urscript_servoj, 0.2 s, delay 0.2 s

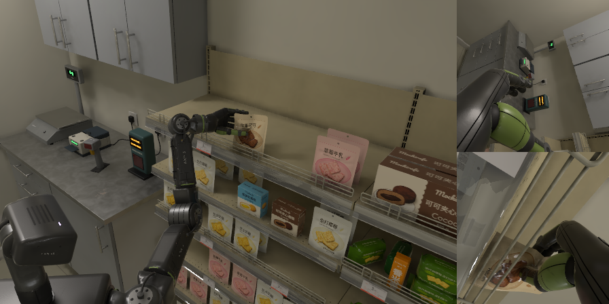R joints 93 19 -17 58 -48 -90 -53, 546 -517 1468, -35 -93 -13, 93 -35 0, 2, tips 19 36 125, 21 52 123, 4 55 125, -12 94 122, -28 95 107. L joints 50 72 37 140 87 -97 146, 298 305 1439, 72 -68 12, -68 -67 28, 96, tips 15 12 123, 21 -106 124, 4 -106 125, -13 -107 122, -28 -104 102. Torso joints 477. Camera -563 -371 1991, 88 -7 -48, -8 -100 1
servoj([1.6305, 0.3257, -0.3034, 1.0124, -0.8372, -1.5737, -0.9266]) # right
rq_move(249) # right
set_thumb([0.019, 0.036, 0.125]) # right
set_index([0.021, 0.052, 0.123]) # right
set_middle([0.004, 0.055, 0.125]) # right
set_ring([-0.012, 0.094, 0.122]) # right
set_little([-0.028, 0.095, 0.107]) # right
servoj([0.8758, 1.2482, 0.6493, 2.4427, 1.5149, -1.6866, 2.5403]) # left
rq_move(0) # left
set_thumb([0.015, 0.012, 0.123]) # left
set_index([0.021, -0.106, 0.124]) # left
set_middle([0.004, -0.106, 0.125]) # left
set_ring([-0.013, -0.107, 0.122]) # left
set_little([-0.028, -0.104, 0.102]) # left
set_torso([0.477])

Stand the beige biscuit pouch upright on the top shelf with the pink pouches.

rq_move(0) # right
set_thumb([0.014, -0.034, 0.108]) # right
set_index([0.021, 0.129, 0.107]) # right
set_middle([0.004, 0.126, 0.111]) # right
set_ring([-0.013, 0.127, 0.107]) # right
set_little([-0.030, 0.120, 0.089]) # right
